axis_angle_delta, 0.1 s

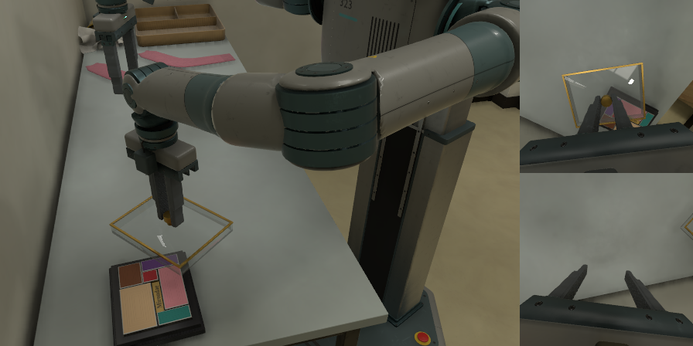R 446 -456 1014, -1 1 -100, 71 70 0, 90. L 553 -64 906, 0 1 -100, -27 96 1, 25. Base. Camera 820 553 1465, -50 -64 -58, -79 61 0

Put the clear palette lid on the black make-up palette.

right position: 0.0 0.0 0.0; rotation: 0.32 -0.86 0.39 0.1
left position: 1.7 1.5 0.0; rotation: 0.01 0.01 -1.00 7.0; gripper: 0.0
base: 0.0 0.0 0.0
